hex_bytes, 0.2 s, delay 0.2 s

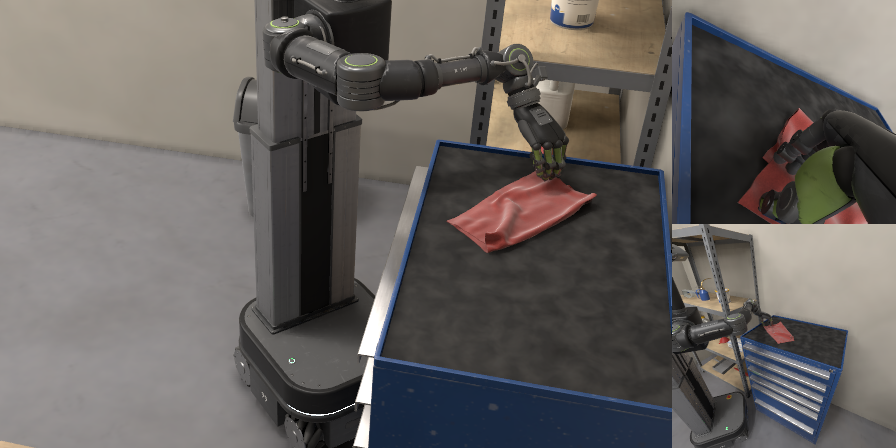R 437 987 1585, 3 100 -4, 57 -5 -82, 30, tips 16 26 113, 25 72 114, 6 73 114, -11 74 111, -28 75 99. Camera 1976, 1 58 81, 100 -2 0

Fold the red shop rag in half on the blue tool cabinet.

8007FB8408267F9800A2F800800800800800800800800800800800800800800800
